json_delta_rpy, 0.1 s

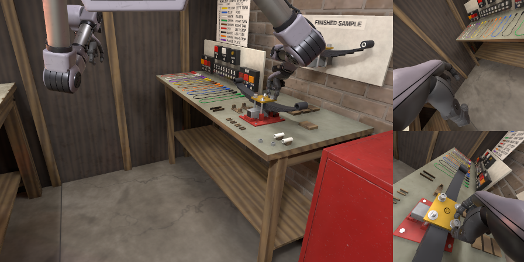R 437 -512 983, -1 0 -100, 97 25 -1, 11, tips 14 28 124, 22 65 125, 5 43 69, -11 41 61, -27 38 55. L 441 299 1143, 0 0 -100, -100 1 0, 38, tips 15 -10 115, 24 -82 117, 5 -43 74, -11 -40 66, -27 -38 59. Base. Camera -771 -140 1353, 91 -1 -41, -1 -100 -1

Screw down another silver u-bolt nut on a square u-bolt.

{"right": {"position": {"x": 0.9, "y": 0.2, "z": 0.4}, "rotation": {"roll": -0.1, "pitch": 0.1, "yaw": 10.9}}}
